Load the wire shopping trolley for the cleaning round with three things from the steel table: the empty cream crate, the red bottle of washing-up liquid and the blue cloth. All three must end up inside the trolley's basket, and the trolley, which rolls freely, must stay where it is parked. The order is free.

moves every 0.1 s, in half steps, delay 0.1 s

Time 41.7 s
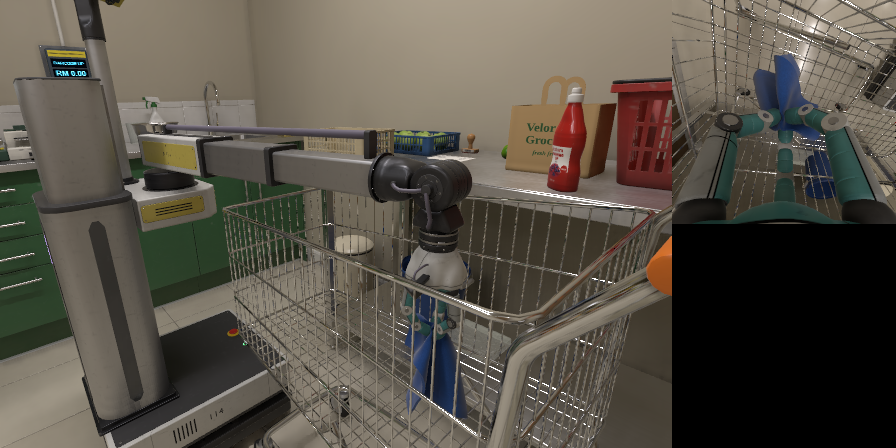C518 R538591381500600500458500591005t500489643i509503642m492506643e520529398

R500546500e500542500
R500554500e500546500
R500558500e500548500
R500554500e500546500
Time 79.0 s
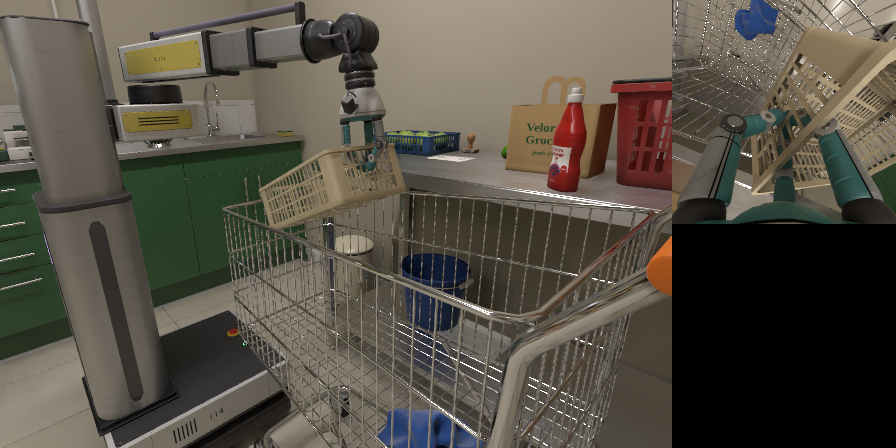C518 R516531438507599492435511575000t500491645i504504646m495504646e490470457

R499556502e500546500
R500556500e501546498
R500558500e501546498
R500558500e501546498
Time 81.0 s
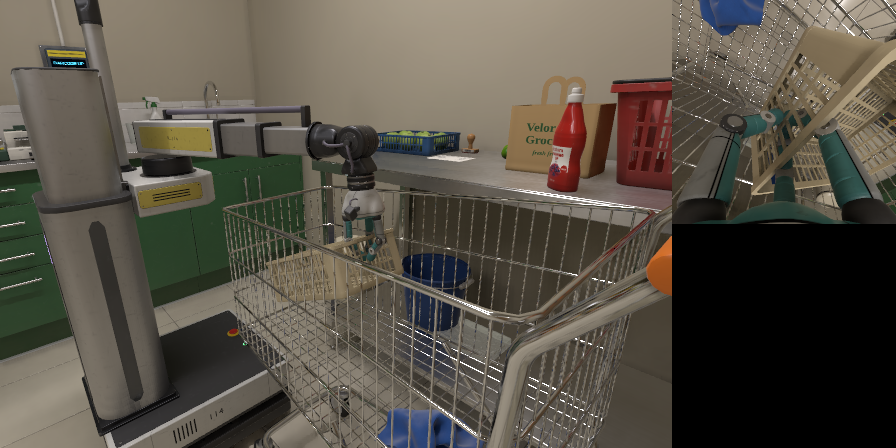C518 R516581438507599492435511575000t500491645i504504646m495504646e490520457

R499528502e500532500
R500518500e500520500
R500510500e501514498
Re501506498
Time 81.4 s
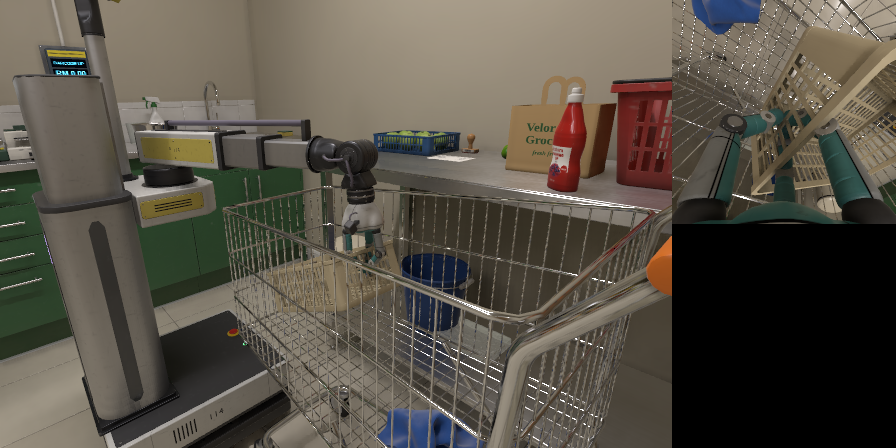C518 R516588438507599491435511575000t500491645i504504646m495504646e490527457

hold
R500500500
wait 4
R500502500
hold
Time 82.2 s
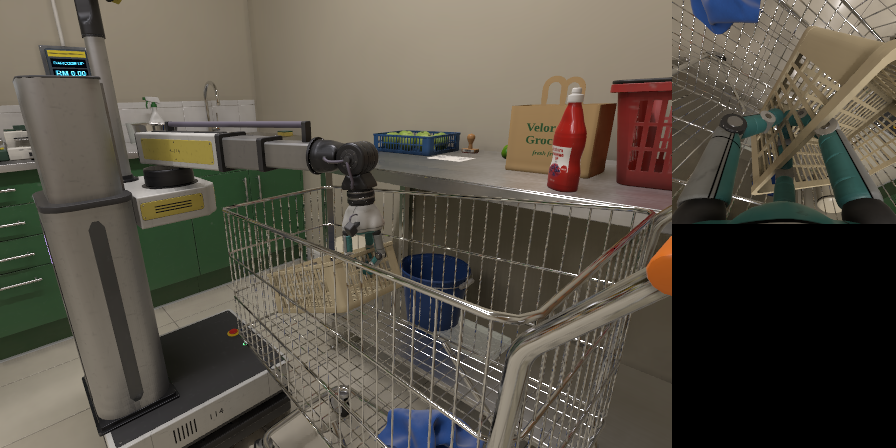C518 R516588438507599491435511575000t500491645i504504646m495504646e490527457

R500504500
hold
R499504502
R499504502
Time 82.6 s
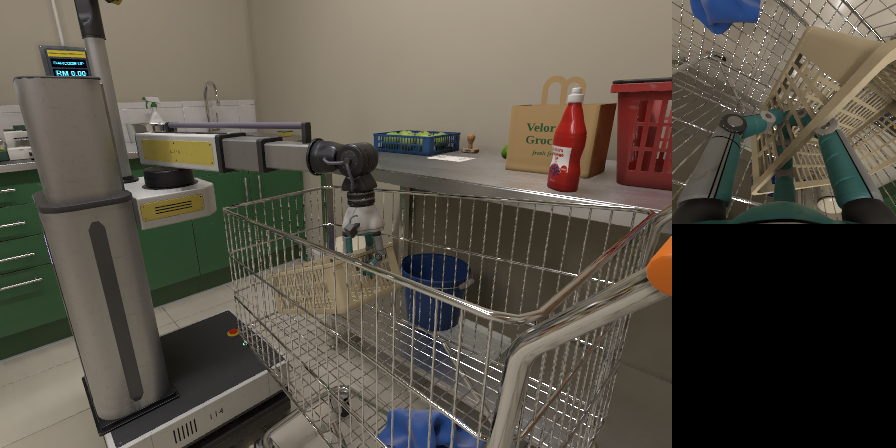C518 R516589438507599491435511575000t500491645i504504646m495504646e490528457

R500506500
R500506500
R500506500
R500506500
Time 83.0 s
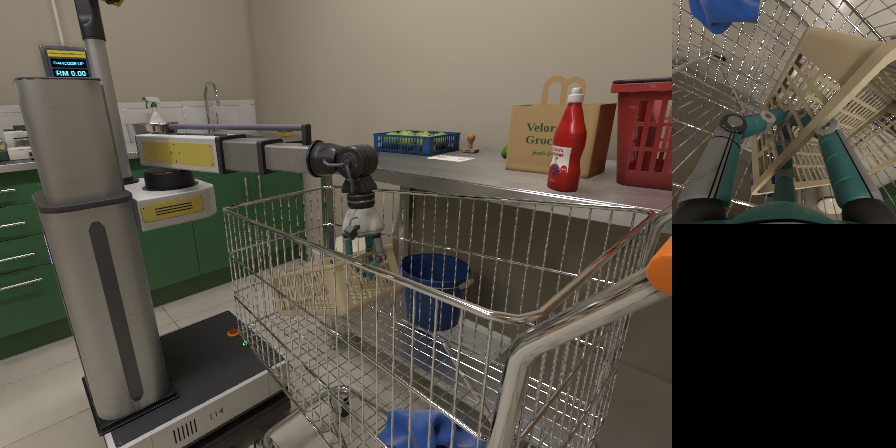C518 R516590438507599491435511575000t500491645i504504646m495504646e490529457

R500508500e501510498
R500508500e500512497
R499510502e498512499
R500510500e500512497
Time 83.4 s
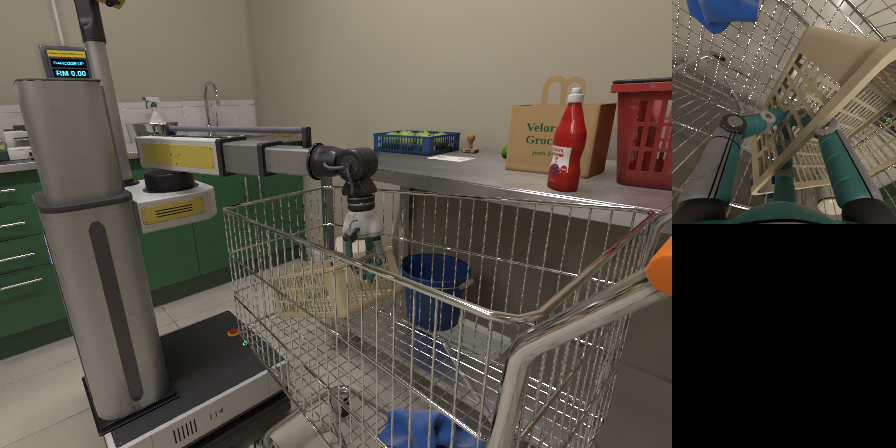C518 R516592438507599491435511575000t500491645i504504646m495504646e490530457

R500510500e501512498
R500508500e501510498
R499510502e498512499
R500510500e500512497
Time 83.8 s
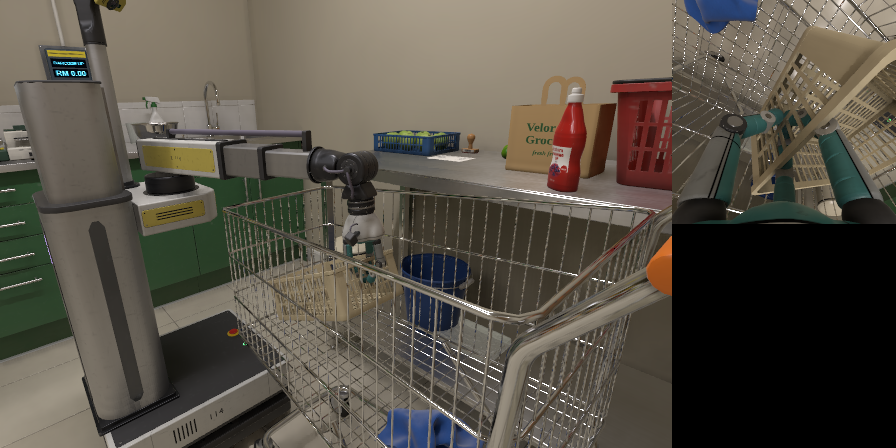C518 R516594438507599491435511575000t500491645i504504646m495504646e490533457

R500510500e500512497
R500510500e500512497
R499512502e498514499
R500512500e500514500
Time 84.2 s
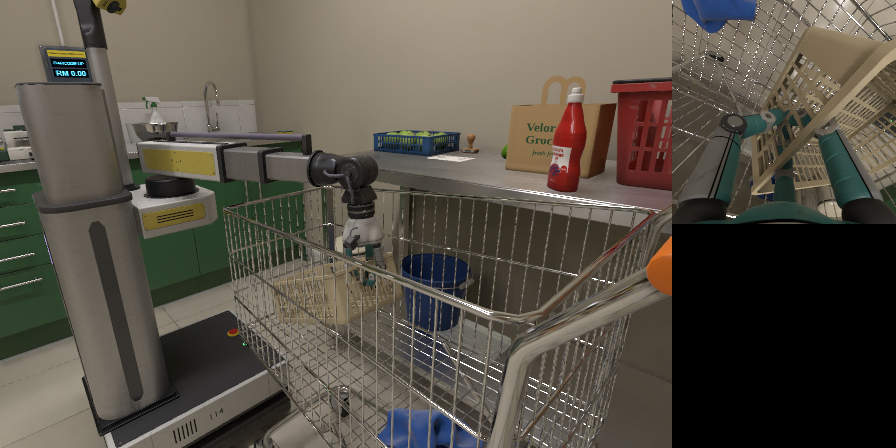C518 R516596438507599491435511575000t500491645i504504646m495504646e490534457

R500512500e500514500
R500510500e500514497
R500510500e498514499
R500512500e498514499
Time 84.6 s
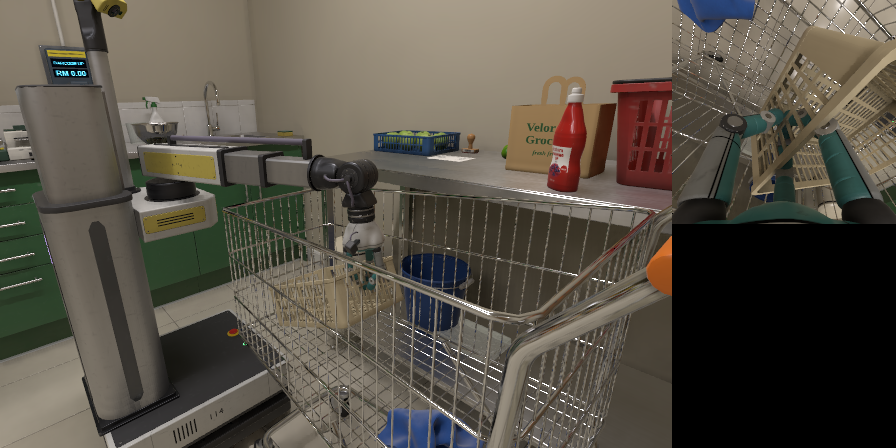C518 R516598438507599491435511575000t500491645i504504646m495504646e490537457

R500512500e500514497
R499512502e498514499
R499510502e498512499
R500510500e498512499
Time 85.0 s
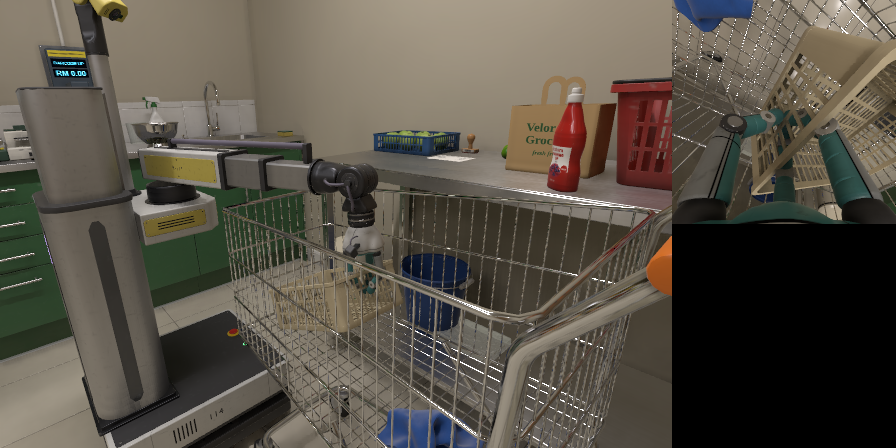C518 R516601438507599491435511575000t500491645i504504646m495504646e490539457

R500510500e501512498
R500510500e500512497
R500510500e498512499
R500510500e500512497
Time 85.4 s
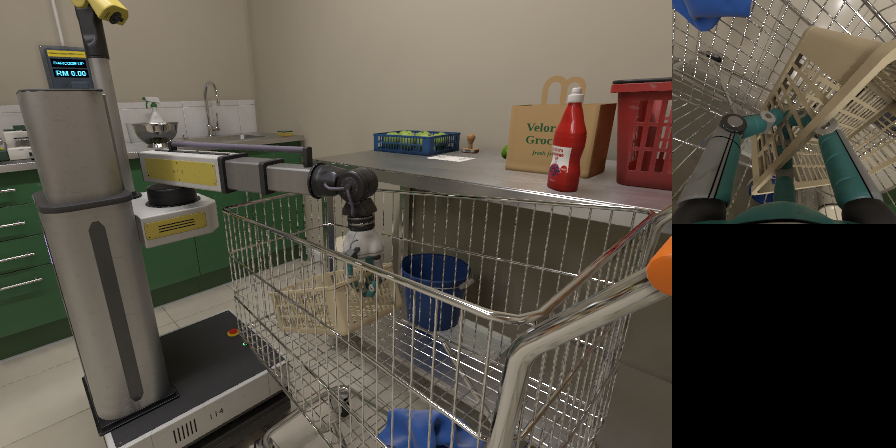C518 R516603438507599491435511575000t500491645i504504646m495504646e490541457

R500510500e500512497
R497508500e498510499
R500508500e498510499
R500506500e501510498
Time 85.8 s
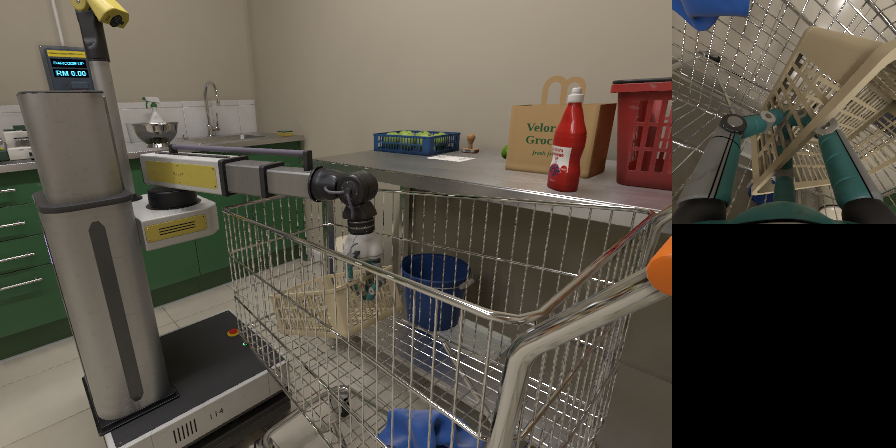C518 R516605438507599491435511575000t500491645i504504646m495504646e490543457

R500506500e501508498
R499506502e500508500
R500506500e500508500
R500506500e500508500
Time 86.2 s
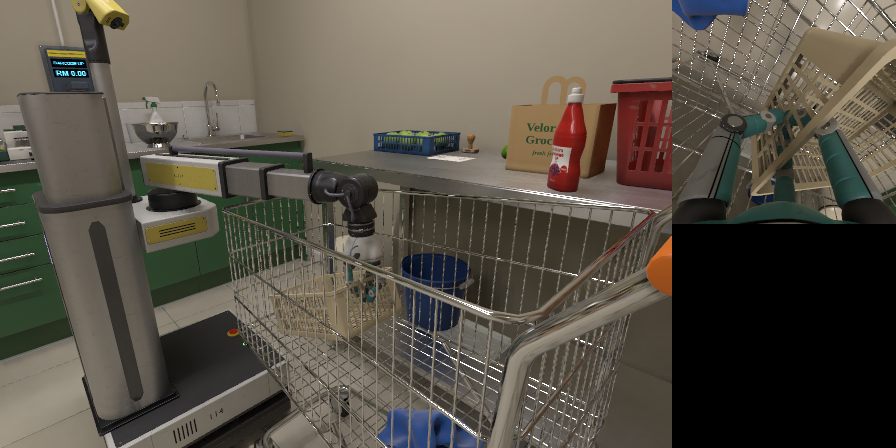C518 R516606438507599492435511575000t500491645i504504646m495504646e490545457

R500504500e500506500
R500504500e499506502
Re499506502
R500502500
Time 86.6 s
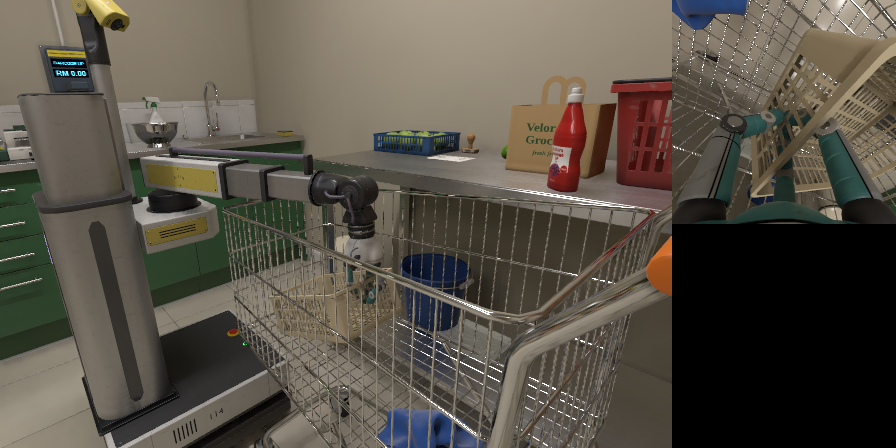C518 R516607438507599492435511575000t500491645i504504646m495504646e490546457

R499502502
hold
hold
hold
R500502500498500499500t500528480i465478463m534479464
